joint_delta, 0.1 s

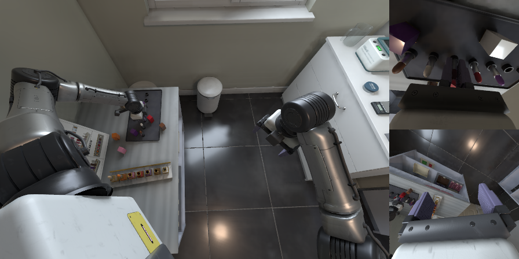R joints 62 8 -60 95 62 -115 73, 493 18 382, 0 0 -100, 0 -100 0, 94. L joints -15 73 -33 91 65 -44 -24, 246 562 44, 0 0 -100, 62 78 0, 12. Torso joints 522. Base. Camera 198 45 857, 26 30 -92, 76 -65 0

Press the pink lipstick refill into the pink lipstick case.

L497507501507502501504496 B500500500
